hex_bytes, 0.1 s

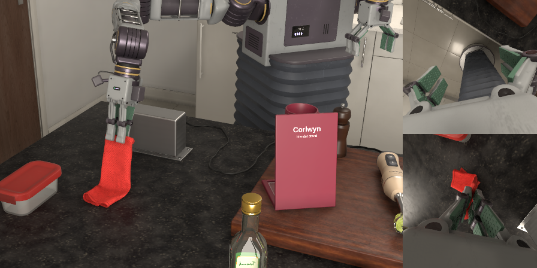R -197 616 1344, -15 95 -26, 35 30 89, 7. L 506 491 1685, 0 100 0, -92 0 -39, 112. Camera 761, 1 41 91, 100 -2 0

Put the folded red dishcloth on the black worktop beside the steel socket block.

8038A68627A37F8800EE0800800800800800800000
